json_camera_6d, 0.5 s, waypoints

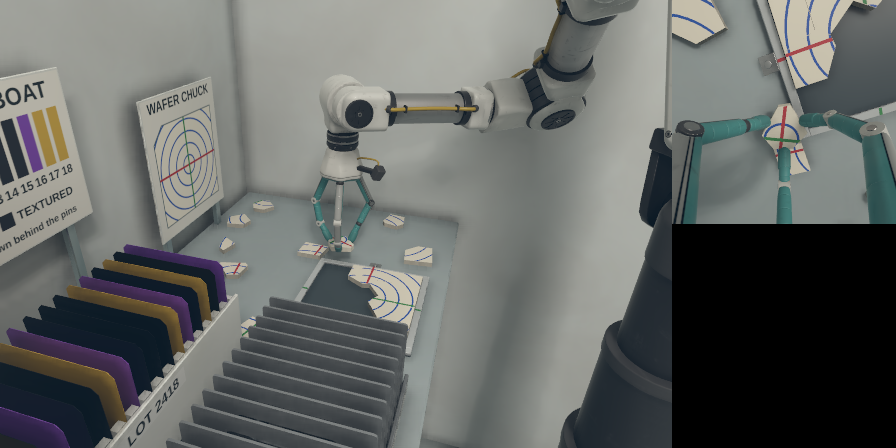R 8 34 985, -2 88 47, -91 18 -37, 38, tips 0 -24 198, 23 13 199, -22 13 199. Base. Camera 1337, 1 -88 -47
{"arm": {"position": [0.008, 0.034, 0.985], "rotation": [0.405, 0.437, -0.803, -0.914, 0.176, -0.366], "gripper": 0.038, "thumb": [0.000, -0.024, 0.198], "index": [0.023, 0.013, 0.199], "middle": [-0.022, 0.013, 0.199]}, "base": [0.000, 0.000, 0.000]}

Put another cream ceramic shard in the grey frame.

{"arm": {"position": [0.022, 0.072, 0.914], "rotation": [0.997, 0.050, -0.065, -0.081, 0.462, -0.883], "gripper": 0.024, "thumb": [0.000, -0.013, 0.195], "index": [0.006, 0.004, 0.193], "middle": [-0.004, 0.004, 0.193]}, "base": [0.000, 0.000, 0.000]}
